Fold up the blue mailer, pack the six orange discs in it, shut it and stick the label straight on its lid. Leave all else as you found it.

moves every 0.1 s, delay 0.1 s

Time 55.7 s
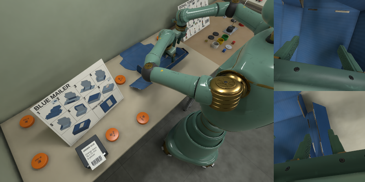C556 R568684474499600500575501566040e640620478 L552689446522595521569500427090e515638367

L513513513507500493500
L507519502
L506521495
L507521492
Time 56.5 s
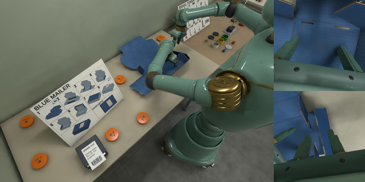C556 R567684474499600499575501567019e637620477 L561705448532590530569500427090e520652364

R456511516501498500500 L502521497
R457510516501498500500 L501518498
R473506509 L501515499
L501512499
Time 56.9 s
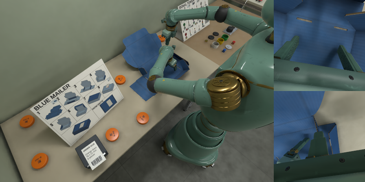C556 R551688480501600499573500569000e622624469 L561713447532590530569500427090e522655363

L501508499
L501509499500500500500
hold
hold
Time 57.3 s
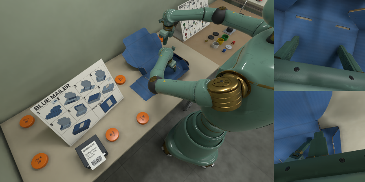C556 R549689481500600500573500569000e620624467 L561715447532590531569500427090e523656362

hold
R500500501
hold
R500500502
hold
R499500502
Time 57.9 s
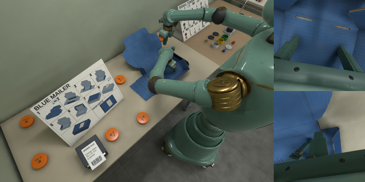C556 R549689481500600500573500569000e620624467 L561715447532589531569500427090e523656362

R499500501
hold
hold
R500516501
R500531501
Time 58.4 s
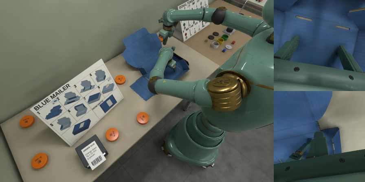C556 R549689481500600500573500569000e619624467 L561715447532589531569500427090e523656362

R501531499
R503520498501499501500
R507508494505499504500
R510499489508500508500
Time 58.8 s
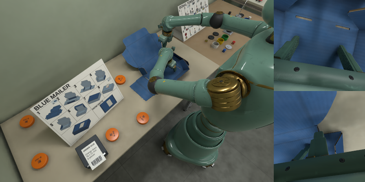C556 R549700481500600500572500569000e619630466 L561715447532589531569500427090e523656362

R513496485511500511500e535492522
R515498482512500511500
R516502482511500511500
R514504483509500510500
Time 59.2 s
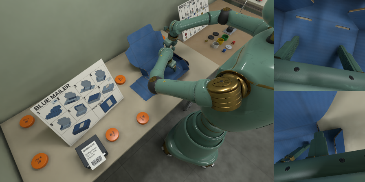C556 R554699475486598516572499569000e632628474 L561715447532590531569500427090e523656362

R513507485505500506500
R510509488
R508509491500500500500
R506508494
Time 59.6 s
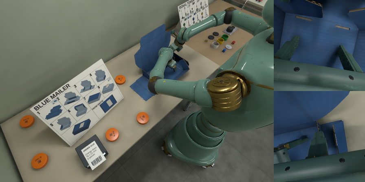C556 R560700469476594525572500569000e640629476 L561715447532590531569500427090e523656362

R503507497
R502507500 L499506498499500501460
L492491491496500504460
L483473484494500507465
